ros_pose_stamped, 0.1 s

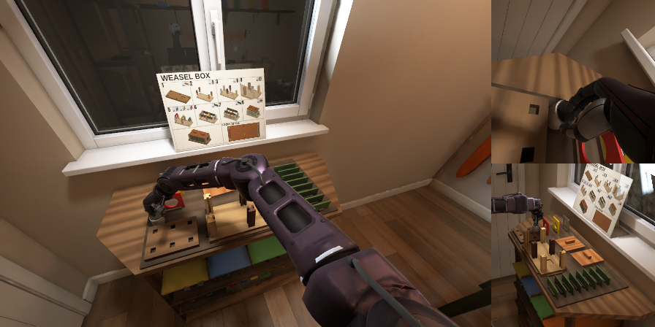R 612 65 68, 0 0 -100, 64 77 0, 18, tips 13 24 105, 20 55 105, 5 55 105, -8 34 55, -18 33 50. Base. Head -27 37. Camera 129 -41 589, 71 -36 -61, -46 -89 0
pose: {position: {x: 0.6123, y: 0.0655, z: 0.0680}, orientation: {x: -0.340, y: -0.940, z: -0.002, w: 0.000}}
gripper: {position: 0.0178}
thumb: {thumb_x: 0.0129, thumb_y: 0.0244, thumb_z: 0.1047}
index: {index_x: 0.0196, index_y: 0.0549, index_z: 0.1053}
middle: {middle_x: 0.0052, middle_y: 0.0546, middle_z: 0.1052}
ring: {ring_x: -0.0083, ring_y: 0.0337, ring_z: 0.0554}
little: {little_x: -0.0181, little_y: 0.0328, little_z: 0.0498}
base: {forward: 0.0000, left: 0.0000, turn_left: 0.000}
head: {pan: -0.476, tilt: 0.652}

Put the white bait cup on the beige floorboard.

pose: {position: {x: 0.6097, y: 0.0641, z: 0.0484}, orientation: {x: -0.340, y: -0.940, z: 0.002, w: -0.003}}
gripper: {position: 0.0180}
thumb: {thumb_x: 0.0131, thumb_y: 0.0242, thumb_z: 0.1047}
index: {index_x: 0.0196, index_y: 0.0549, index_z: 0.1055}
middle: {middle_x: 0.0052, middle_y: 0.0545, middle_z: 0.1055}
ring: {ring_x: -0.0084, ring_y: 0.0338, ring_z: 0.0551}
little: {little_x: -0.0179, little_y: 0.0328, little_z: 0.0498}
head: {pan: -0.474, tilt: 0.652}
